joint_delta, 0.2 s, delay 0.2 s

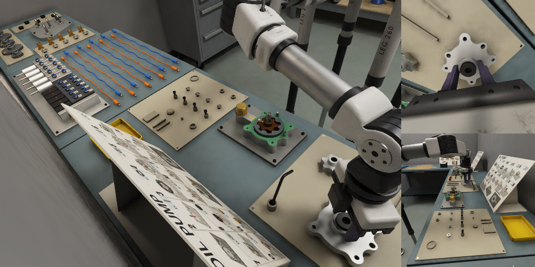R joints -8 98 -101 83 -81 80 -61, 631 439 38, 0 0 -100, 50 87 0, 43. Torso joints 579. Base. Camera 923 521 527, -28 -65 -71, -85 51 -13

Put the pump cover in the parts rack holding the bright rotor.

R501498498502498497501490
